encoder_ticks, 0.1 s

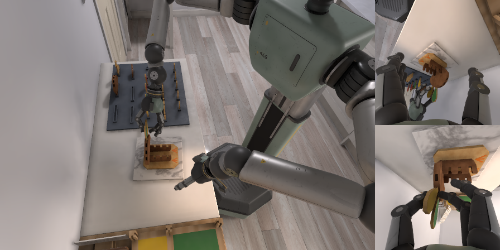R joints 84 62 -112 116 -28 -17 -16, 548 -188 156, 45 40 -80, -80 58 -16, 15, tips 0 -24 144, 23 35 147, 0 9 143, -23 34 147. L joints 94 43 -111 112 -47 0 -9, 503 85 184, 10 -41 -91, 97 24 0, 126, tips 0 76 145, 23 -74 147, 0 -74 147, -23 -74 147. Torso joints 834. Base. Camera 725 344 954, -34 -48 -81, -84 53 4
3008,2750,774,3366,1728,1852,1864,15,0,-24,144,23,35,147,0,9,143,-23,34,147,3112,2539,790,3323,1510,2042,1941,126,0,76,145,23,-74,147,0,-74,147,-23,-74,147,834,0,0,2048

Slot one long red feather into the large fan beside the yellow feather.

3008,2750,774,3366,1729,1852,1864,24,0,-26,145,23,35,147,0,17,146,-23,34,147,3112,2539,790,3323,1510,2042,1941,126,0,76,145,23,-74,147,0,-74,147,-23,-74,147,834,0,0,2048
